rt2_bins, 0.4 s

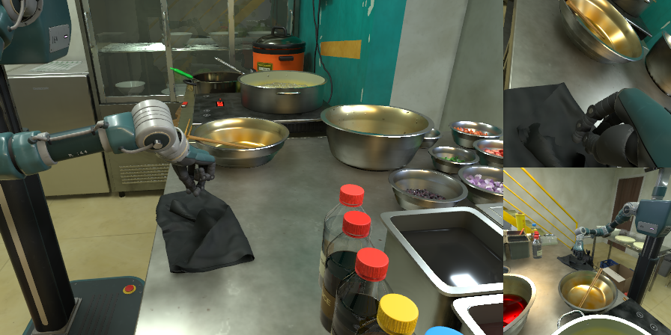R 422 -269 861, 3 3 -100, 54 84 4, 0, tips 16 57 119, 26 50 123, 4 47 121, -10 42 60, -21 40 54. Camera 474 -988 1253, 10 90 -43, 99 -12 0

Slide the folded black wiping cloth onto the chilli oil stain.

0 128 128 128 128 128 128 91 125 93 129 130 161 131 128 160 131 128 128 130 127 128 130
